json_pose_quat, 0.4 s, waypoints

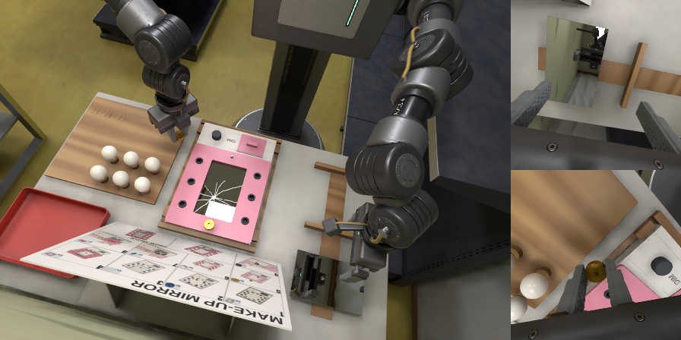R 463 -301 77, 0 0 -100, -79 61 0, 25. L 698 147 146, 0 -1 -100, -100 9 0, 110. Base. Camera 899 -81 767, -48 0 -88, -18 98 10
{"right": {"position": [0.463, -0.301, 0.077], "rotation": [0.002, 0.442, -0.897, 0.001], "gripper": 0.025}, "left": {"position": [0.698, 0.147, 0.146], "rotation": [0.002, 0.675, -0.737, 0.003], "gripper": 0.110}, "base": [0.000, 0.000, 0.000]}

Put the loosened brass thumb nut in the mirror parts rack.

{"right": {"position": [0.461, -0.338, 0.075], "rotation": [0.001, 0.231, -0.973, -0.002], "gripper": 0.000}}
